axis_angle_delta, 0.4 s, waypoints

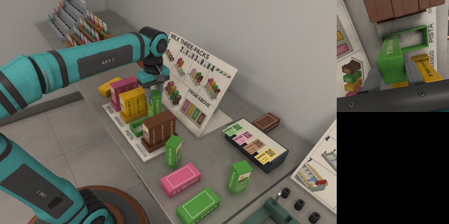R 435 96 144, -1 0 -100, -100 -2 1, 38. Base. Camera 80 -555 694, 42 64 -64, 84 -54 0

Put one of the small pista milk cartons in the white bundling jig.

position: 0.0 -0.1 -0.6; rotation: -0.01 0.11 0.99 0.5; gripper: 3.4
base: 0.0 0.0 0.0
